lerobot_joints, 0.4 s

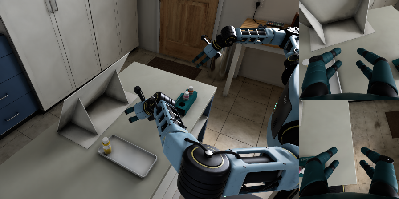R joints 54 89 -50 120 -112 66 -46, 505 -397 156, 57 -8 -82, -15 -99 0, 54, tips 19 -35 131, 19 35 131, -19 35 131, -19 -35 131. L joints 106 45 -114 103 61 -40 144, 621 120 149, 68 -28 -68, -39 -92 0, 36, tips 19 26 131, 19 -26 131, -19 -27 131, -19 26 131. Torso joints 682. Base. Camera 269 655 757, 36 -67 -65, -89 -46 -1
{"right_j1.pos": 53.5, "right_j2.pos": 89.2, "right_j3.pos": -50.1, "right_j4.pos": 120.3, "right_j5.pos": -112.3, "right_j6.pos": 66.4, "right_j7.pos": -45.9, "right_grip.pos": 48, "right_thumb_x.pos": 18.6, "right_thumb_y.pos": -35.1, "right_thumb_z.pos": 131.1, "right_index_x.pos": 18.6, "right_index_y.pos": 35.1, "right_index_z.pos": 131.0, "right_middle_x.pos": -18.6, "right_middle_y.pos": 35.2, "right_middle_z.pos": 131.0, "right_ring_x.pos": -18.6, "right_ring_y.pos": -35.1, "right_ring_z.pos": 131.1, "left_j1.pos": 106.5, "left_j2.pos": 44.6, "left_j3.pos": -113.7, "left_j4.pos": 103.3, "left_j5.pos": 61.0, "left_j6.pos": -40.1, "left_j7.pos": 144.2, "left_grip.pos": 33, "left_thumb_x.pos": 18.6, "left_thumb_y.pos": 26.2, "left_thumb_z.pos": 131.0, "left_index_x.pos": 18.6, "left_index_y.pos": -26.4, "left_index_z.pos": 131.0, "left_middle_x.pos": -18.6, "left_middle_y.pos": -26.6, "left_middle_z.pos": 130.9, "left_ring_x.pos": -18.6, "left_ring_y.pos": 26.5, "left_ring_z.pos": 131.1, "t1.pos": 682.3, "forward.pos": 0.0, "left.pos": 0.0, "turn_left.pos": 0.0}

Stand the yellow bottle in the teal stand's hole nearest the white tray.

{"right_j1.pos": 53.5, "right_j2.pos": 89.1, "right_j3.pos": -50.1, "right_j4.pos": 120.3, "right_j5.pos": -112.4, "right_j6.pos": 66.4, "right_j7.pos": -45.8, "right_grip.pos": 49, "right_thumb_x.pos": 18.6, "right_thumb_y.pos": -35.3, "right_thumb_z.pos": 131.1, "right_index_x.pos": 18.6, "right_index_y.pos": 35.4, "right_index_z.pos": 131.1, "right_middle_x.pos": -18.6, "right_middle_y.pos": 35.2, "right_middle_z.pos": 130.9, "right_ring_x.pos": -18.6, "right_ring_y.pos": -34.7, "right_ring_z.pos": 130.8, "left_j1.pos": 105.7, "left_j2.pos": 50.3, "left_j3.pos": -114.6, "left_j4.pos": 96.4, "left_j5.pos": 63.0, "left_j6.pos": -38.7, "left_j7.pos": 140.0, "left_grip.pos": 33, "left_thumb_x.pos": 18.6, "left_thumb_y.pos": 26.2, "left_thumb_z.pos": 130.9, "left_index_x.pos": 18.6, "left_index_y.pos": -26.9, "left_index_z.pos": 130.8, "left_middle_x.pos": -18.6, "left_middle_y.pos": -26.1, "left_middle_z.pos": 130.9, "left_ring_x.pos": -18.6, "left_ring_y.pos": 26.2, "left_ring_z.pos": 131.2, "t1.pos": 683.0, "forward.pos": -0.1, "left.pos": 0.0, "turn_left.pos": 0.0}
